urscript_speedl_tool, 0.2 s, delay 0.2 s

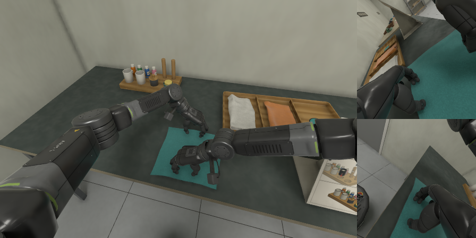R 20 574 290, -2 100 0, -97 -2 25, 47, tips 15 16 125, 24 78 125, 6 78 125, -10 40 66, -21 39 60. L 67 575 480, 2 100 0, -97 2 24, 47, tips 15 -16 125, 23 -78 126, 7 -77 125, -10 -40 66, -21 -39 60. Base. Head 14 43. Camera 592, -1 71 70, 100 1 0

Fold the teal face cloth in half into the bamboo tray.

speedl(in_tool([0.000, 0.000, 0.000, 0.00, 0.00, 0.00]), a=5) # right
rq_move(175) # right
set_thumb([0.000, 0.033, 0.000]) # right
set_index([0.000, -0.024, 0.000]) # right
set_middle([0.000, -0.025, 0.000]) # right
set_ring([0.000, 0.000, 0.000]) # right
set_little([0.000, 0.000, 0.000]) # right
speedl(in_tool([0.000, 0.000, 0.000, 0.00, 0.00, 0.00]), a=5) # left
rq_move(174) # left
set_thumb([0.000, -0.031, 0.000]) # left
set_index([0.000, 0.027, 0.000]) # left
set_middle([0.000, 0.028, -0.001]) # left
set_ring([0.000, 0.000, 0.000]) # left
set_little([0.000, 0.000, 0.000]) # left
set_base([0.000, 0.000, 0.00])
set_head([0.00, 0.00])
